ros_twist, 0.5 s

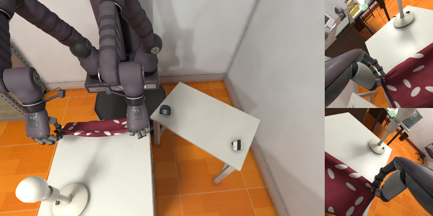R 570 -206 757, -14 0 -99, 99 0 -14, 0, tips 17 24 139, 21 39 139, 7 39 138, -12 42 136, -27 45 120. L 570 99 758, -14 0 -99, -99 1 14, 0, tips 13 -30 140, 22 -44 142, 2 -43 140, -12 -42 136, -27 -44 121. Camera 909 170 1381, -57 6 -82, 9 100 1

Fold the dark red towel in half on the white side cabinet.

right_twist: {linear: {x: 0.099, y: 0.000, z: -0.066}, angular: {x: 0.00, y: 0.00, z: 0.00}}
right_gripper: {position: 0.000}
right_thumb: {thumb_x: 0.000, thumb_y: 0.000, thumb_z: 0.000}
right_index: {index_x: 0.000, index_y: 0.000, index_z: 0.000}
right_middle: {middle_x: 0.000, middle_y: 0.000, middle_z: 0.000}
right_ring: {ring_x: 0.000, ring_y: 0.000, ring_z: 0.000}
right_little: {little_x: 0.000, little_y: 0.000, little_z: 0.000}
left_twist: {linear: {x: 0.098, y: -0.001, z: -0.066}, angular: {x: 0.00, y: 0.00, z: 0.00}}
left_gripper: {position: 0.000}
left_thumb: {thumb_x: 0.000, thumb_y: 0.000, thumb_z: 0.000}
left_index: {index_x: 0.000, index_y: 0.000, index_z: 0.000}
left_middle: {middle_x: 0.000, middle_y: 0.000, middle_z: 0.000}
left_ring: {ring_x: 0.000, ring_y: 0.000, ring_z: 0.000}
left_little: {little_x: 0.000, little_y: 0.000, little_z: 0.000}
